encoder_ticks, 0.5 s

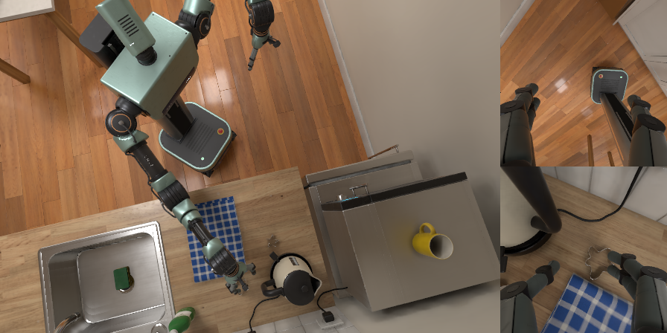R joints 61 23 50 7 -79 89, 753 -505 76, 50 -23 -83, -29 -95 8, 70, tips 0 -44 145, 12 43 146, -12 43 146. L joints 13 121 139 -59 77 -48, 314 325 173, 0 0 -100, 0 -100 0, 126, tips 0 75 145, 12 -74 147, -12 -74 147. Torso joints 658. Camera 627 -266 1225, -9 14 -99, 85 52 0
2743,2309,2612,2127,1151,3065,70,0,-44,145,12,43,146,-12,43,146,2196,3425,3628,1375,2921,1497,126,0,75,145,12,-74,147,-12,-74,147,658

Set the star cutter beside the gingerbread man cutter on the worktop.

2701,2185,2755,2050,1030,3133,71,0,-45,145,12,44,146,-12,44,146,2197,3424,3628,1375,2921,1497,126,0,75,145,12,-74,147,-12,-74,147,658
